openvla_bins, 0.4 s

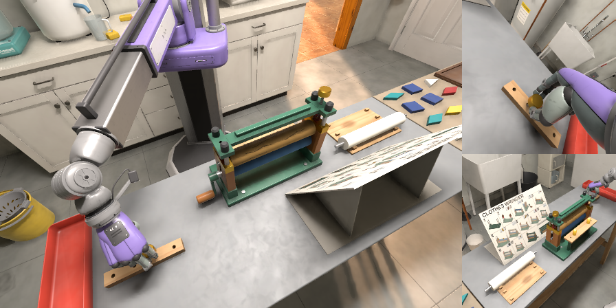R -202 236 504, 7 65 76, 64 55 -53, 24, tips 15 26 122, 24 66 123, 6 66 123, -8 29 64, -17 31 56. Base. Camera 586, -7 -65 -76

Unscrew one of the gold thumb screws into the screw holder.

128 128 128 128 128 128 73 126 111 134 129 139 130 128 136 130 128 128 128 128 128 128 128 128 128
